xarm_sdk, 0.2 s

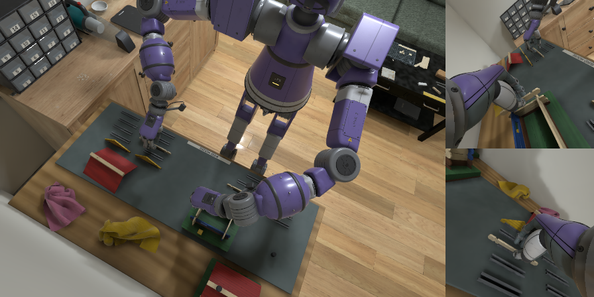R 374 -328 42, 7 0 -100, 100 0 7, 13, tips 15 33 125, 23 61 126, 7 60 125, -10 40 66. L 515 -33 122, 1 -8 -100, -2 100 -8, 0, tips 15 -39 124, 24 -54 125, 6 -54 125, -10 -43 55. Base. Camera 739 54 970, -46 -13 -88, -45 89 11
right.set_servo_cartesian([374.0, -327.8, 41.5, 176.1, 0.0, 90.3])
right.set_gripper_position(117)
right.move_thumb(14.6, 32.5, 124.5)
right.move_index(23.5, 61.0, 125.7)
right.move_middle(6.8, 60.5, 125.4)
right.move_ring(-10.0, 40.4, 66.1)
left.set_servo_cartesian([514.5, -33.4, 122.1, -175.3, 0.2, -178.9])
left.set_gripper_position(0)
left.move_thumb(15.3, -39.5, 123.8)
left.move_index(23.9, -54.0, 125.1)
left.move_middle(5.6, -53.8, 125.1)
left.move_ring(-9.9, -43.2, 55.4)
base.move(0.0, 0.0, 0.0)

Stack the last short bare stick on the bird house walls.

right.set_servo_cartesian([374.0, -327.5, 41.6, 176.1, 0.0, 90.3])
right.set_gripper_position(118)
right.move_thumb(14.7, 32.4, 124.5)
right.move_index(23.5, 61.1, 125.7)
right.move_middle(6.8, 60.6, 125.4)
right.move_ring(-10.0, 40.4, 66.2)
left.set_servo_cartesian([514.0, -32.8, 118.7, -173.3, 1.6, -178.9])
left.move_thumb(17.0, -50.6, 119.7)
left.move_index(22.2, -48.0, 122.5)
left.move_middle(5.8, -48.3, 122.5)
left.move_ring(-9.8, -42.8, 55.7)
